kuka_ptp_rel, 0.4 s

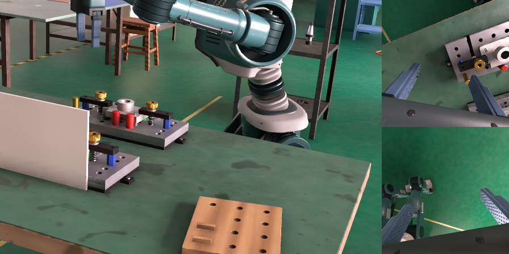R joints 41 102 -7 118 -64 115 -151, 269 -419 266, 0 0 -100, 0 -100 0, 110. L joints 104 18 -84 83 -78 102 -91, 474 42 210, -1 0 -100, -37 93 0, 80. Torso joints 326. Base. Camera 571 1677 539, -23 -92 -33, -97 21 8

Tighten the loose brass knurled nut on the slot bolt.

R: PTP_REL {A1 0.06, A2 -0.01, A3 -0.15, A4 0.01, A5 -0.05, A6 -0.06, A7 -0.03}
L: PTP_REL {A1 2.35, A2 -4.54, A3 -0.19, A4 -6.49, A5 1.37, A6 1.15, A7 -1.56}
